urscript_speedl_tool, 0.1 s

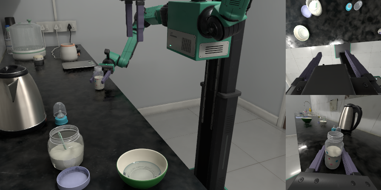R -219 393 1135, -23 24 -94, -97 1 24, 47. L -25 119 765, 0 100 0, -37 0 93, 80. Camera 441, 0 38 92, 100 0 0

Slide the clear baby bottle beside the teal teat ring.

speedl(in_tool([0.038, -0.026, 0.026, 0.08, -0.01, 0.00]), a=5) # right
rq_move(120) # right
speedl(in_tool([0.000, 0.000, 0.000, 0.00, 0.00, 0.00]), a=5) # left
rq_move(0) # left
